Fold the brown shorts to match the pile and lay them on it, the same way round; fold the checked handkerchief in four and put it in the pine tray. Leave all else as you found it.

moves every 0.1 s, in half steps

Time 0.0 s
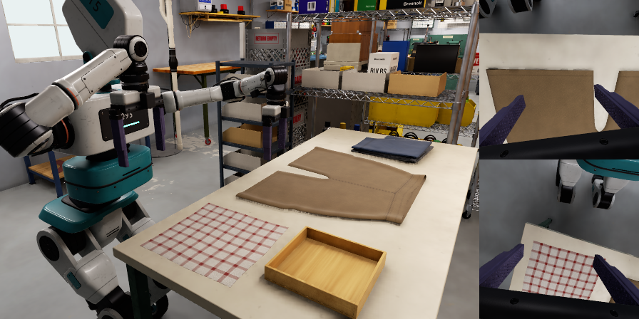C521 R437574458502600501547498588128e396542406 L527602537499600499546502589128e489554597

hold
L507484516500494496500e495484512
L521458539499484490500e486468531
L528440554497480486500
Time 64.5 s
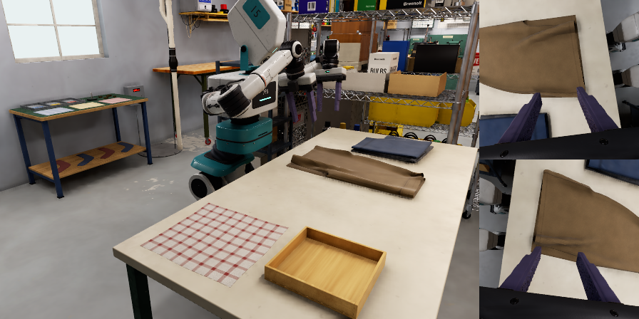C521 R559578568525596509578485439065e495549516 L592580612497596471421516559065e608534703

R498500498 L498500498
hold
hold
hold
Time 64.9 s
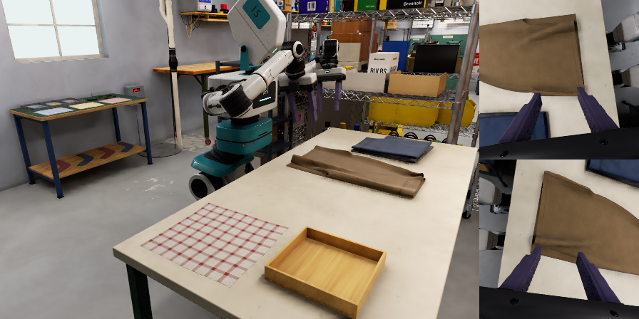C521 R559578568525596509578485440065e495549516 L592580612498596471421516559065e608534703

R501524516 L492524505
R502548532502500500500 L483548507
R501564540 L481564509500500502500
R499570542502500500500 L479570510
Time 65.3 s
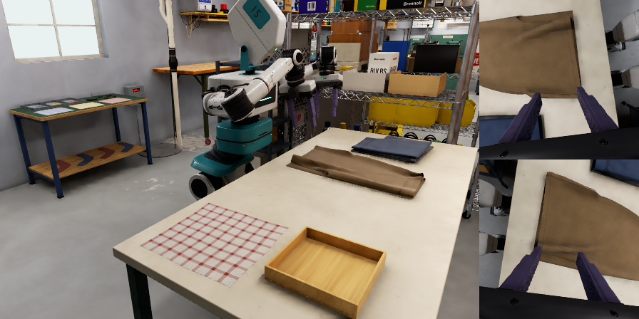C521 R559587573525596510578486440065e497553516 L589589613497596471420515559065e609537705

R499574538 L479576510498500502500
R498574532504500500500 L483576509498500502500
R498570524 L487572511e505526512
R497566516 L493566509500500502500e503520508
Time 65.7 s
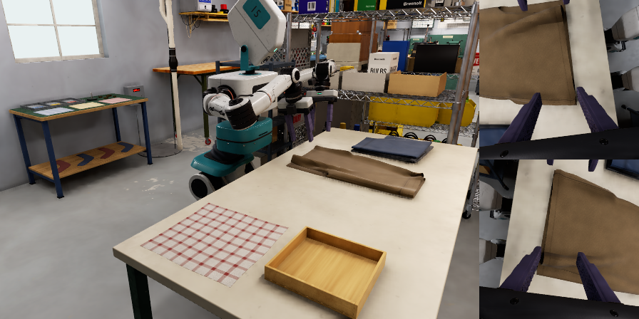C521 R559603581525596512578487439065e499561516 L585605616496596471420515559065e611544708

R497560510 L494558506
R496552504 L496550504
R496542502 L498540502
R498532500 L500532500
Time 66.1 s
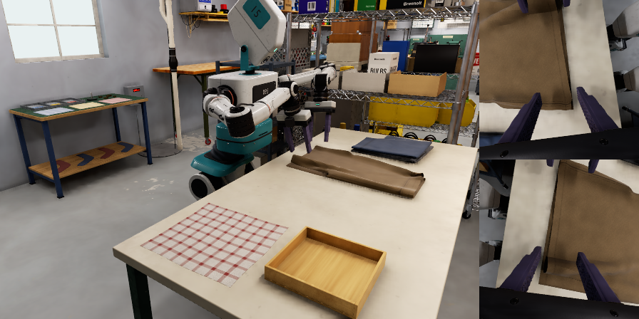C521 R558614582525596512578487439065e498567515 L584615617495596471420514559065e612548708

R500518500 L500520500
hold
hold
hold
R500502500 L502502500
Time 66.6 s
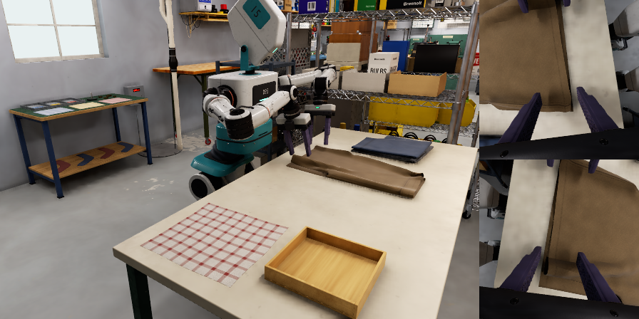C521 R558617582525596512578487439065e498568515 L584619617495596471420514559065e612549708

R500506500 L504506498
R498510500 L506508498
R498510500 L504510498
R500510502 L504510498
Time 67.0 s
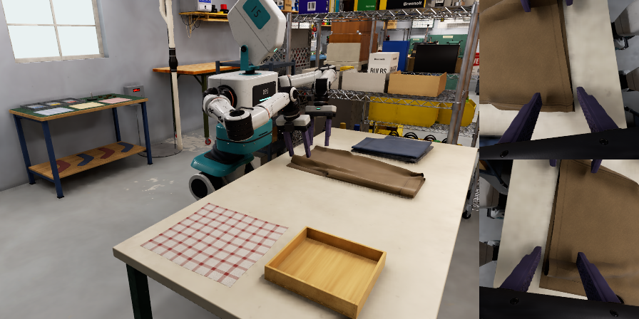C521 R558619582525596512578487439065e497569515 L585621616495596471420514559065e612550708

R500512502 L502510498
R500512500 L502512500
R500512500 L502512500
R500512500 L502512500
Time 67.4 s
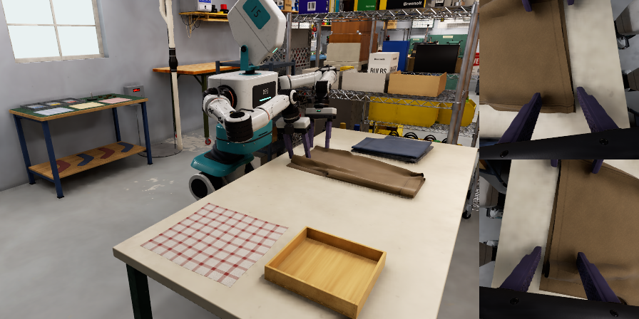C521 R558621582525596512578487439065e497570515 L586623616495596471420514559065e612552708

R500512500 L500512500
R500512500 L500510500
R500512500 L500510500500502498500
R500512498 L500510500
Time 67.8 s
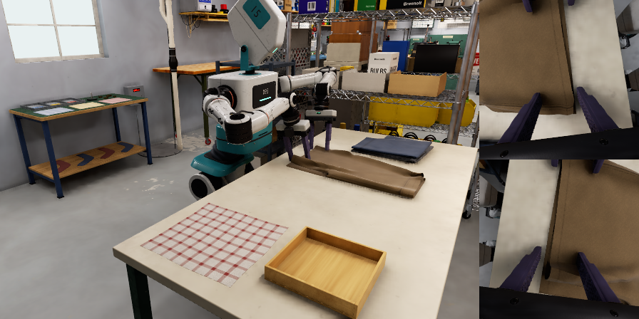C521 R558624582525596512578487439065e497572515 L586625616496596471421515559065e612553707

R500500500 L500500500500500500500
hold
hold
hold
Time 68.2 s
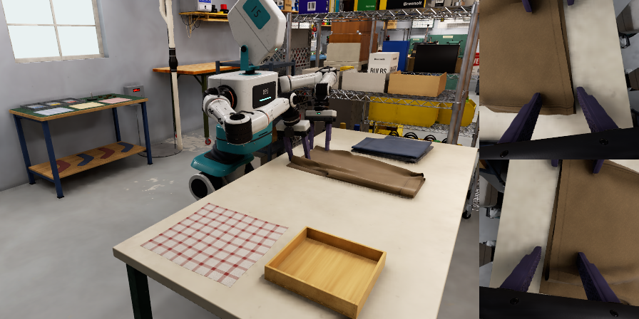C521 R558624582525596512578487439065e497572515 L586625616496596471421514559065e612553707

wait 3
R500502498 L500502498
R500504498 L500504498
R502506498 L500506498
R502508498
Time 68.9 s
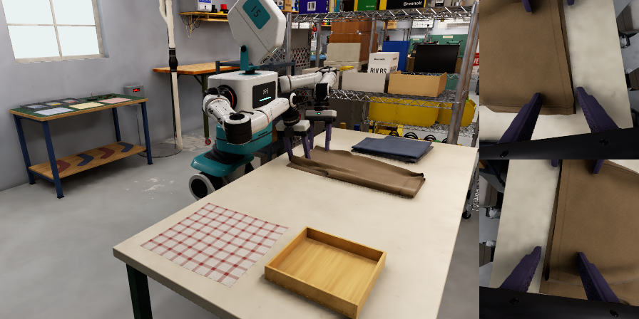C521 R558624582525596512578487439066e497572515 L586625616496596471421514559065e613553707

hold
R502506498
L500508498
L500506498
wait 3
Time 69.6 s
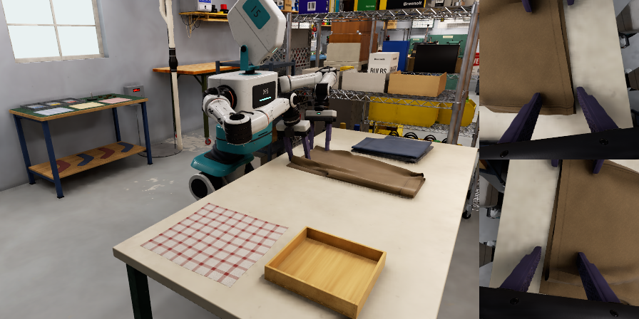C521 R558624582525596512579488439066e497572515 L586625616495596471421514559065e613553707

R502506498498500500500
R502506498500500502500 L500508498500500502500
R502508498502500504500 L500508498502500504500
R500508498502500506500 L500508498502500506500
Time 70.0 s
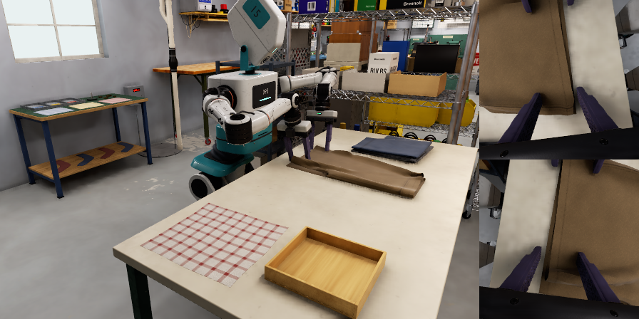C521 R558624582522597514579491439065e497572516 L586626616493596473420511560065e613553707

R500506498502500504500 L500506498502500506500
hold
R500506498500500500500 L500506498
hold
hold
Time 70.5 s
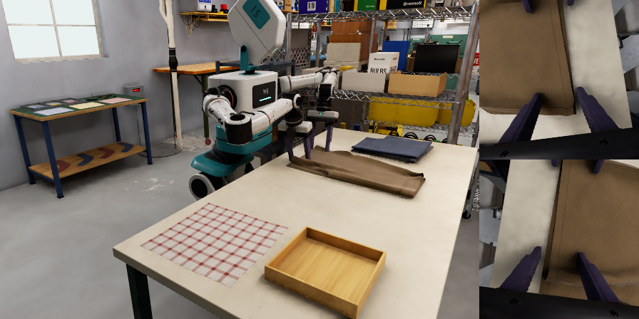C521 R558624582521597515579493439065e497572516 L586626616491596474420509560065e613553706

hold
R500506498498500500460 L500506498500500500460
R500506498498500500460 L500506498500500500460
R500506498500500500460 L500506498500500498460
hold
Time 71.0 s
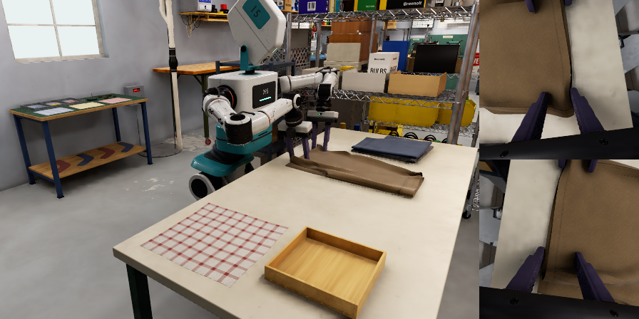C521 R558624582521597515579492439045e497572516 L586626615492596474420510560032e613553706

R502506498500500500490 L500506500500500502490
R498506502500500502490 L498508502500500502490
R500506500500500500490 L498508502500498502490
R500506500500500500490 L498508502502500502490
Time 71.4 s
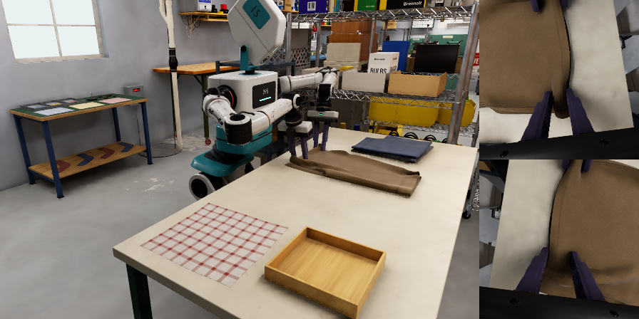C521 R558624582522597514579491439030e497572516 L586626615492596473420510559030e613553706

R500508500500500502490 L498508502502500502500
R498508500500500502490 L500508502502500500490
R498508500500500502490 L498508502502500502491
R500508500500500502490 L500508502502500502490
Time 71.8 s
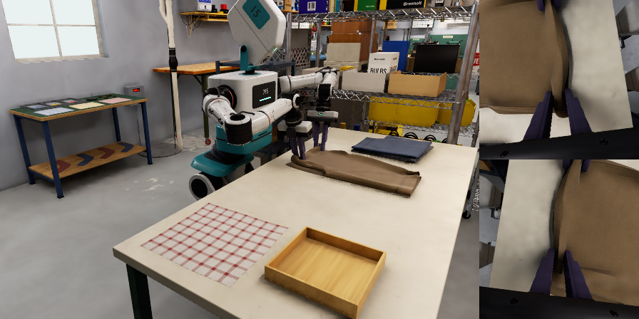C521 R558624582522597514579491439018e497572516 L586626615492596473420510559023e613553706

R500508500502500502491 L500508502502500502490
R500508500502500502491 L500508502502500502490
R500508500500500502491 L498510502502500502493
R500506500500500502490 L498510502500500502493
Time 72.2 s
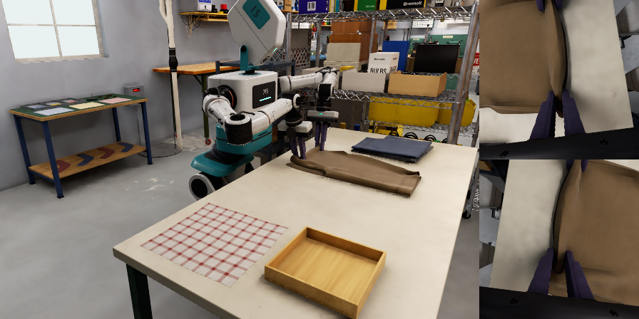C521 R558624582522597514579491439012e497572516 L586626615492596473420510559011e613553706

R498506500500500502490 L498508502502500502494
R496508500500500502495 L498508502502500502495
R498508500500500502493 L498508502502500500495
R498508500500500502493 L498510502502500500495
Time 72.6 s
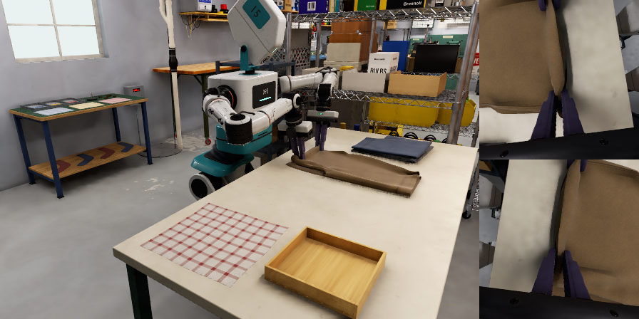C521 R558624582521597514579492439009e497572516 L586626615492596473420510559010e613553706

R498508500500500502493 L498510502502500502500
L498508502
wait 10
R496506500
R496504500502498502500 L498508502
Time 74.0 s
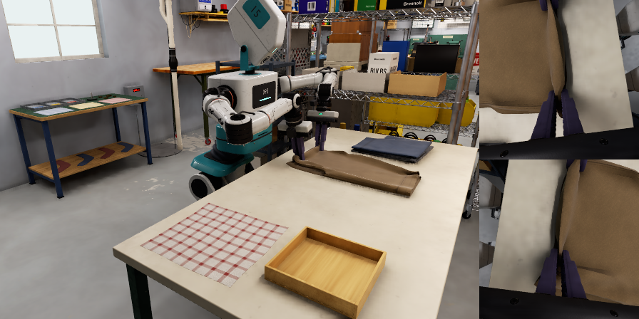C521 R558624582521597514579492439008e497572516 L586626615492596473420510559010e613553706

L498506502
R498502500
R500496498 L500500502
R502488496 L500494500
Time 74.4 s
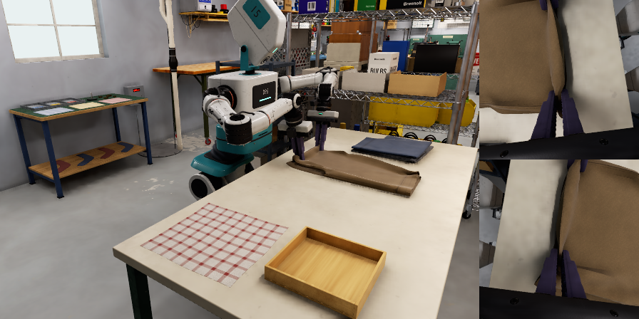C521 R558624582521597515579492440008e497572515 L586626615491596473420509559010e613553706

R506480496 L504484498502498500500
R508474495498500498500 L510476495500500498500
R512470493498500496500 L512468493500500496500
R513464489 L513462491500500496500
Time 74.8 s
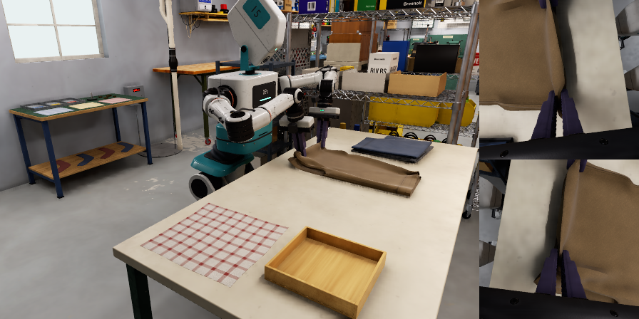C521 R560618581522596514579491440008e498570516 L587621615493596474420510559009e613551705

R517458487500500496500 L517458487500500496500
R519456487 L519456485498500496500
R521456482498500496500 L523456484498500496500
R523458480498500496500 L525458484498500496500
